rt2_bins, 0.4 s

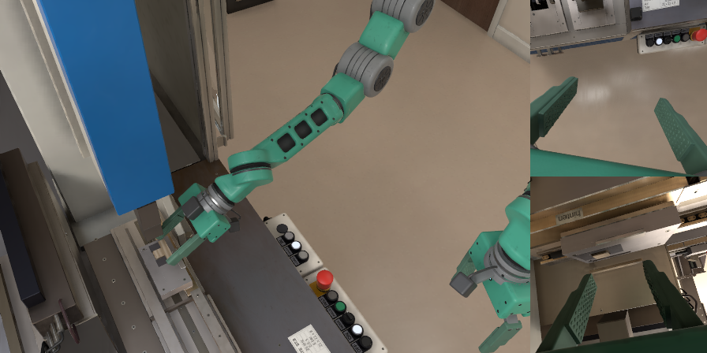R 671 -94 131, 84 -1 -54, 1 100 0, 61. L 316 351 278, 7 -2 -100, -39 -92 -1, 104. Base. Camera 781 497 1022, -33 -56 -76, -86 50 0

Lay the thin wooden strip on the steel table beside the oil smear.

0 81 168 121 128 134 128 129 128 128 128 128 128 128 0 128 128 128
